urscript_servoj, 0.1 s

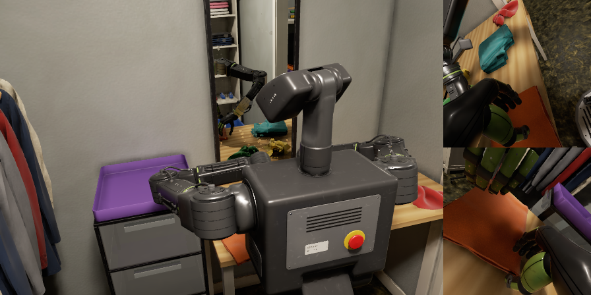R joints 77 39 -97 81 125 -54 -74, 482 -106 837, -1 10 -99, -12 99 11, 41, tips 15 19 124, 21 74 126, 4 75 125, -13 75 122, -27 77 109. L joints 74 21 -84 120 64 -72 29, 330 -56 908, -5 13 -99, -34 93 14, 39, tips 15 -20 125, 21 -74 125, 4 -74 125, -12 -74 122, -28 -77 109. Torso joints 405. Base. Camera -564 313 1580, 90 -18 -40, -22 -97 -6
servoj([1.3502, 0.6871, -1.6864, 1.4122, 2.1853, -0.9411, -1.2859]) # right
rq_move(147) # right
set_thumb([0.015, 0.019, 0.124]) # right
set_index([0.021, 0.074, 0.126]) # right
set_middle([0.004, 0.075, 0.125]) # right
set_ring([-0.013, 0.075, 0.122]) # right
set_little([-0.027, 0.077, 0.109]) # right
servoj([1.3002, 0.3606, -1.4695, 2.0857, 1.1145, -1.2488, 0.5031]) # left
rq_move(152) # left
set_thumb([0.015, -0.020, 0.125]) # left
set_index([0.021, -0.074, 0.125]) # left
set_middle([0.004, -0.074, 0.125]) # left
set_ring([-0.012, -0.074, 0.122]) # left
set_little([-0.028, -0.077, 0.109]) # left
set_torso([0.405])
set_base([0.000, 0.000, 0.0000])

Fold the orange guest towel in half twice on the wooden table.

servoj([1.3601, 0.6743, -1.7290, 1.4009, 2.2009, -0.9160, -1.2986]) # right
rq_move(146) # right
set_middle([0.004, 0.074, 0.125]) # right
servoj([1.3026, 0.3608, -1.4680, 2.0874, 1.1189, -1.2525, 0.5040]) # left
rq_move(153) # left
set_little([-0.028, -0.076, 0.109]) # left
set_torso([0.404])
set_base([0.000, 0.000, 0.0001])
